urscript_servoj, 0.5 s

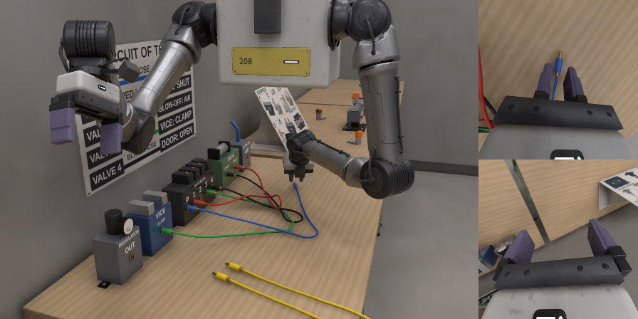R joints 48 7 -19 94 25 -107 120, 636 -132 392, 44 20 -87, 90 -9 43, 94. L joints 12 15 -128 115 19 -66 -33, -188 4 54, -53 -24 -81, -41 91 0, 24. Torso joints 556. Base. Camera 1179 352 585, -88 -36 -32, -37 93 -2
servoj([0.8402, 0.1269, -0.3317, 1.6424, 0.4450, -1.8724, 2.0970]) # right
rq_move(0) # right
servoj([0.2095, 0.2629, -2.2318, 2.0150, 0.3271, -1.1460, -0.5701]) # left
rq_move(191) # left
set_torso([0.556])
set_base([0.000, 0.000, 0.0000])

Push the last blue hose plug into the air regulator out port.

servoj([0.1836, 0.2510, -2.2351, 1.8935, 0.3259, -1.0532, -0.6000]) # left
rq_move(205) # left
